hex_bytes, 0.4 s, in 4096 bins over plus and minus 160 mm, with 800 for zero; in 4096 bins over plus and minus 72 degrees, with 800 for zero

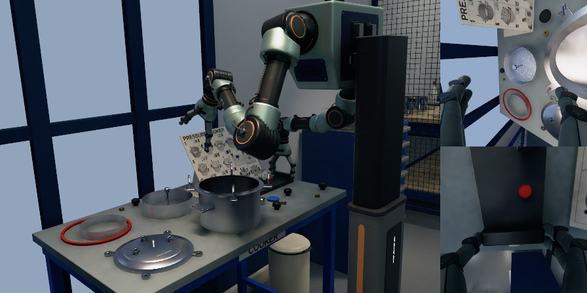R 279 515 1805, 0 100 0, -72 0 70, 90, tips 0 -55 147, 12 52 147, -12 52 147. L -99 237 1380, -40 81 42, 56 58 -59, 126, tips 0 75 145, 12 -74 147, -12 -74 147. Base. Camera 556, -1 20 98, 100 4 0

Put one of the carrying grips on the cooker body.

8666C754D80480086367680080C800800800800800800800800800800800800800000800800800800800800800800800800800800
